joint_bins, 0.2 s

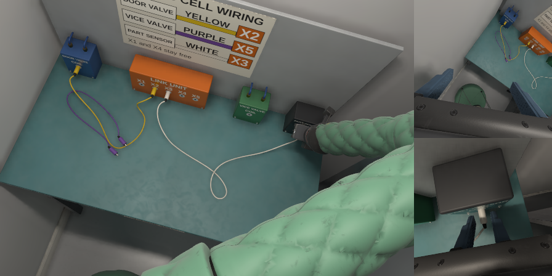R joints 14 105 -85 97 -3 -11 135, 280 -949 77, 32 -31 -89, -69 -72 0, 30. L joints 170 -5 -146 145 30 -2 -16, 466 -29 528, 36 -24 -90, -36 -93 11, 110. Torso joints 935. Camera 132 -349 1106, 25 -27 -93, -49 -87 12

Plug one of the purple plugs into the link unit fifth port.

133 138 125 140 123 129 124 69 128 128 128 128 128 128 128 255 128
